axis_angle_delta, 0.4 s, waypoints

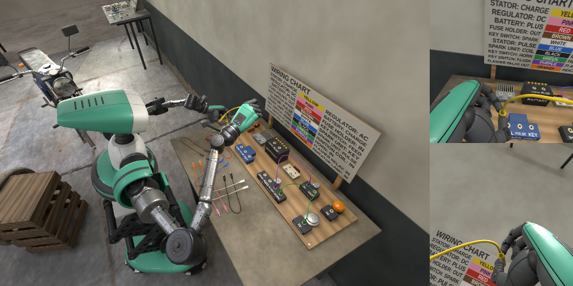R 559 -206 442, 84 32 -45, 47 2 88, 2, tips 19 34 107, 19 56 108, 7 45 63, -10 43 56, -22 42 51. L 549 17 215, 22 -65 -73, -95 -32 0, 2, tips 18 -34 107, 18 -56 109, 7 -45 63, -10 -43 56, -22 -42 51. Base. Camera 150 -766 984, 26 65 -72, 89 -45 -8

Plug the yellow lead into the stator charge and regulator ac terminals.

right position: -0.1 -5.2 -5.4; rotation: 0.36 0.91 0.20 19.0; gripper: 0.0; thumb: 0.1 1.8 -1.0; index: 0.3 -1.8 -1.4; middle: 0.0 -0.1 0.1; ring: 0.0 0.0 0.0; little: 0.0 0.0 0.0
left position: 4.8 2.4 -2.3; rotation: 0.00 -0.03 1.00 19.7; gripper: 0.0; thumb: 0.1 -1.9 -1.1; index: 0.5 1.8 -1.4; middle: 0.0 0.0 0.0; ring: 0.0 0.0 0.0; little: 0.0 0.0 0.0
base: 0.0 0.0 0.0
